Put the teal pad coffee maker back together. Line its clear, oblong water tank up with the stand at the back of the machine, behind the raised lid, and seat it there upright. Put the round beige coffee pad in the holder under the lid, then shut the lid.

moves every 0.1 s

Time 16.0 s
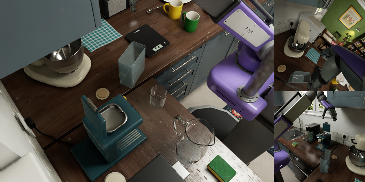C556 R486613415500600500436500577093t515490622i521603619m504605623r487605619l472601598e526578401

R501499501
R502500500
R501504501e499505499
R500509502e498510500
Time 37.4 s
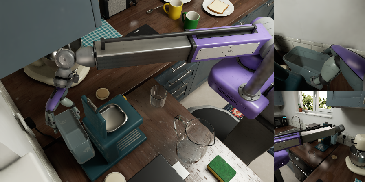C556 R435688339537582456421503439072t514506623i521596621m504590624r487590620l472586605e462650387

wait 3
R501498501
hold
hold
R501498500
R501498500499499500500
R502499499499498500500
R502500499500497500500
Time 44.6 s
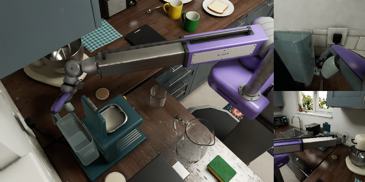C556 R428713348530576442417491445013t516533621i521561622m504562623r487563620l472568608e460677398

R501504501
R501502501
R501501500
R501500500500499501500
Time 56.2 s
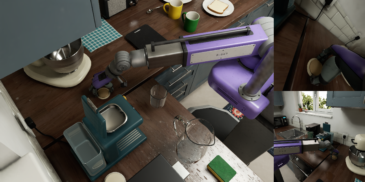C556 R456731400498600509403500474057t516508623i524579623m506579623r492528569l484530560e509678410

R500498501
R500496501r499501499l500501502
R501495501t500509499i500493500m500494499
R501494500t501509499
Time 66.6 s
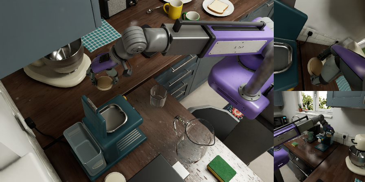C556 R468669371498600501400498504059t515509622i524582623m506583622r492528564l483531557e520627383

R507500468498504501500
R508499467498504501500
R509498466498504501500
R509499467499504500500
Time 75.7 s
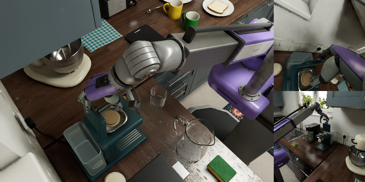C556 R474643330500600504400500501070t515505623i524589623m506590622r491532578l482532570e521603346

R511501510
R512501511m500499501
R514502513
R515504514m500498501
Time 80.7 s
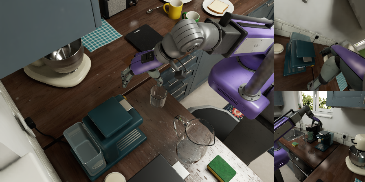C556 R503648357500600503400500501093t515490622i524604619m506605623r491532578l482532570e550610371

R510478518
R509482516
R507487512
R505490509
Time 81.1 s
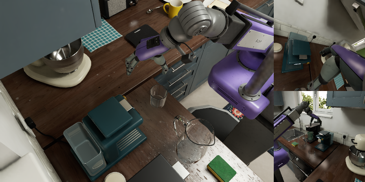C556 R507641363500600503400500501093t515490622i524604619m506605623r491532578l482532570e553604376

hold
hold
R501499501
hold
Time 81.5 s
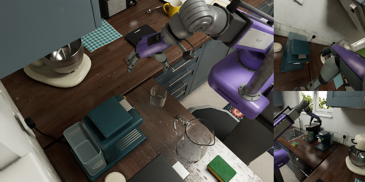C556 R507640364500600504400500501093t515490622i524604619m506605623r491532578l482532570e553603377

hold
hold
hold
hold
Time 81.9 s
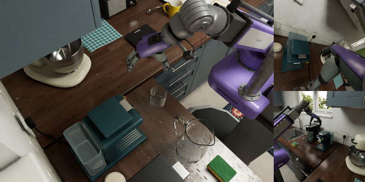C556 R507640364500600504400500501093t515490622i524604619m506605623r491532578l482532570e553603377

hold
hold
hold
hold
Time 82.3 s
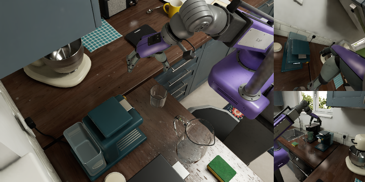C556 R507640364500600504400500501093t515490622i524604619m506605623r491532578l482532570e553603377

done
